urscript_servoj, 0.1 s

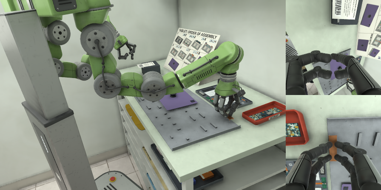R joints 41 0 65 49 118 150 -79, 426 -501 39, 0 0 -100, -91 42 0, 4, tips 18 -9 147, 18 11 147, -18 9 147, -18 -12 147. L joints 4 -27 79 88 131 163 -94, 470 131 179, 35 -34 -87, 75 -45 48, 0, tips 0 0 147, 18 -11 108, -18 -11 108, -18 11 109. Torso joints 665. Base. Camera -306 -848 540, 58 68 -45, 72 -68 -12
servoj([0.7211, -0.0083, 1.1282, 0.8639, 2.0563, 2.6259, -1.3703]) # right
rq_move(248) # right
set_thumb([0.018, -0.009, 0.147]) # right
set_index([0.018, 0.011, 0.147]) # right
set_middle([-0.018, 0.009, 0.147]) # right
set_ring([-0.018, -0.012, 0.147]) # right
servoj([0.0680, -0.4626, 1.3780, 1.5364, 2.2871, 2.8466, -1.6450]) # left
rq_move(255) # left
set_thumb([0.000, 0.000, 0.147]) # left
set_index([0.018, -0.011, 0.108]) # left
set_middle([-0.018, -0.011, 0.108]) # left
set_ring([-0.018, 0.011, 0.109]) # left
set_torso([0.665])
set_base([0.000, 0.000, 0.0000])

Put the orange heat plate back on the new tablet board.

servoj([0.6755, 0.0582, 1.0741, 0.8476, 2.0658, 2.6150, -1.3163]) # right
rq_move(255) # right
set_thumb([0.018, 0.002, 0.141]) # right
set_index([0.018, -0.006, 0.138]) # right
set_middle([-0.018, -0.008, 0.138]) # right
set_ring([-0.018, 0.006, 0.139]) # right
set_index([0.018, -0.012, 0.108]) # left
set_base([0.000, 0.000, -0.0002])
